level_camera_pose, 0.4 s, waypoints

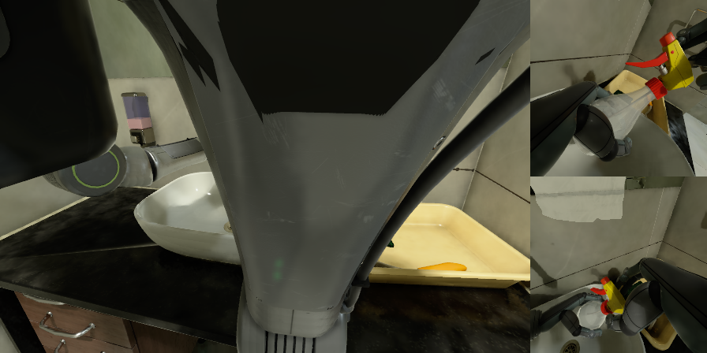R 79 133 534, -32 84 44, 87 7 49, 51, tips 18 21 148, 28 90 149, 8 90 149, -12 47 79, -26 47 71. L 45 280 578, 42 58 -70, -84 -4 -54, 51, tips 19 -21 146, 25 -91 148, 5 -89 148, -14 -91 144, -32 -100 129. Camera 415, -1 36 93, 100 2 0
R520533383468584544587507549051t500500500i500500500m500500500r500500500l500500500 L511570394542558430416496446051t500500500i500500500m500500500r500500500l500500500

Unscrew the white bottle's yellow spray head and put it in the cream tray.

R520534384469584544587507548051m500499500l500500499 L511570394542558430416496446036t498466493i499519498m500503500r501506498l503507501
